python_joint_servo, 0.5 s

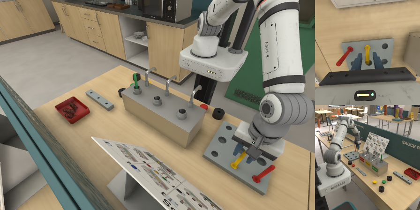R joints -38 52 79 0 49 39, 561 399 105, 0 0 -100, -1 -100 0, 32. Torso joints 580. Base. Camera 903 322 556, -55 -46 -70, -63 78 -2
arm.servo_j([-0.671, 0.912, 1.384, 0.005, 0.849, 0.673])
arm.gripper.move(0.032)
torso.move(0.580)
base.move(0.000, 0.000, 0.000)

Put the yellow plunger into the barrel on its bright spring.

arm.servo_j([-0.673, 0.914, 1.381, 0.005, 0.850, 0.674])
arm.gripper.move(0.000)
